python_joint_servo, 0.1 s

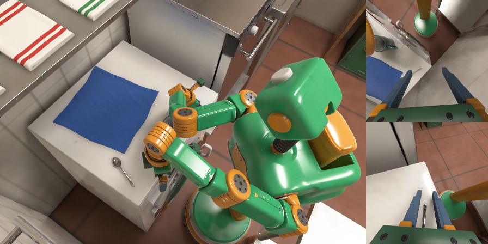R joints 102 -18 122 123 56 46 80, 143 -355 866, -53 -20 -82, -36 93 1, 28. L joints 124 -18 -91 21 114 -116 44, 381 -17 1107, 0 0 -100, 0 100 0, 80. Torso joints 769. Camera 424 212 1837, -17 -45 -88, -97 21 8
right.servo_j([1.773, -0.306, 2.132, 2.149, 0.984, 0.807, 1.389])
right.gripper.move(0.028)
left.servo_j([2.173, -0.312, -1.594, 0.366, 1.998, -2.019, 0.772])
left.gripper.move(0.080)
torso.move(0.769)

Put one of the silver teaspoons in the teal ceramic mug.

right.servo_j([1.796, -0.315, 2.121, 2.158, 0.977, 0.819, 1.383])
left.servo_j([2.173, -0.311, -1.594, 0.367, 1.998, -2.019, 0.773])
